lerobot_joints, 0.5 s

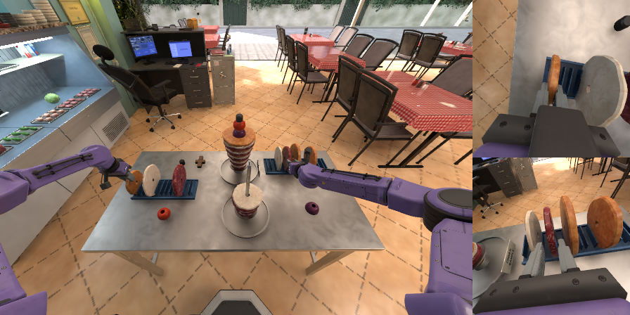R joints 93 50 56 91 4 39 90, 691 -286 130, 85 1 -53, 1 -100 0, 29. L joints 113 57 34 69 -47 -55 14, 596 513 120, 26 0 -97, 1 -100 0, 16. Torso joints 782. Base. Head 0 45. Camera 132 1 720, 71 0 -70, 0 -100 0
{"right_j1.pos": 93.2, "right_j2.pos": 49.7, "right_j3.pos": 56.5, "right_j4.pos": 91.2, "right_j5.pos": 3.5, "right_j6.pos": 39.2, "right_j7.pos": 89.6, "right_grip.pos": 31, "left_j1.pos": 113.3, "left_j2.pos": 56.7, "left_j3.pos": 33.9, "left_j4.pos": 68.6, "left_j5.pos": -47.0, "left_j6.pos": -55.5, "left_j7.pos": 13.6, "left_grip.pos": 17, "t1.pos": 781.6, "forward.pos": 0.0, "left.pos": 0.0, "turn_left.pos": 0.0, "pan.pos": 0.1, "tilt.pos": 44.8}

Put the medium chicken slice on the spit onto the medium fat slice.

{"right_j1.pos": 93.2, "right_j2.pos": 49.9, "right_j3.pos": 56.4, "right_j4.pos": 91.3, "right_j5.pos": 3.4, "right_j6.pos": 39.2, "right_j7.pos": 89.6, "right_grip.pos": 31, "left_j1.pos": 125.0, "left_j2.pos": 61.4, "left_j3.pos": 33.0, "left_j4.pos": 74.8, "left_j5.pos": -49.5, "left_j6.pos": -64.2, "left_j7.pos": 18.3, "left_grip.pos": 10, "t1.pos": 782.1, "forward.pos": 0.0, "left.pos": 0.0, "turn_left.pos": 0.0, "pan.pos": 0.2, "tilt.pos": 44.8}
